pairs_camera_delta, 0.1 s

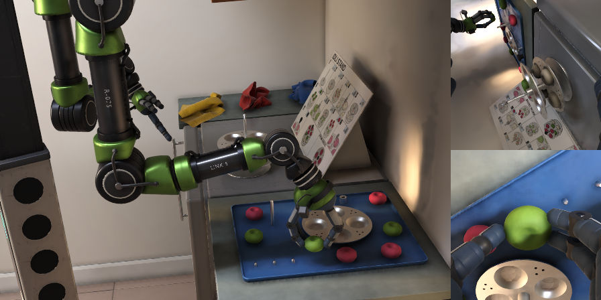R 200 201 1388, 7 90 42, -94 -9 33, 38, tips 0 -28 146, 12 27 146, -12 27 147. L -192 -84 1901, 59 60 -54, 15 58 80, 126, tips 0 75 145, 12 -74 147, -12 -74 147. Base. Camera 1704, -7 -90 -42

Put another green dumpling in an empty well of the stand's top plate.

R: position x=-16 y=-34 z=+18 rotation rx=+0.0 ry=-2.2 rz=-0.7 grip=-15 thumb thumb_x=+0 thumb_y=+4 thumb_z=-1 index index_x=+0 index_y=-3 index_z=-1 middle middle_x=+0 middle_y=-4 middle_z=-1 | L: position x=+0 y=+0 z=+0 rotation rx=+0.0 ry=+0.0 rz=-0.1 | base forward=+0 left=+0 turn_left=+0.0
